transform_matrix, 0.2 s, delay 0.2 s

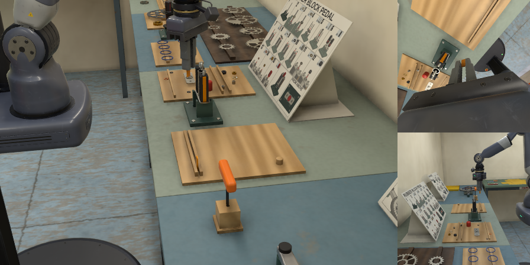R 435 -80 1040, 0 -1 -100, -64 -77 1, 11. Base. Camera 295 -1205 1456, 13 87 -47, 99 -15 -2
matrix: 0.770 -0.638 -0.002 0.435 -0.638 -0.770 -0.005 -0.080 0.002 0.005 -1.000 1.040; gripper: 0.011
base: 0.000 0.000 0.000

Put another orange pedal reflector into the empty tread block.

matrix: 0.564 -0.826 -0.004 0.440 -0.826 -0.564 0.003 -0.037 -0.004 0.002 -1.000 1.042; gripper: 0.010
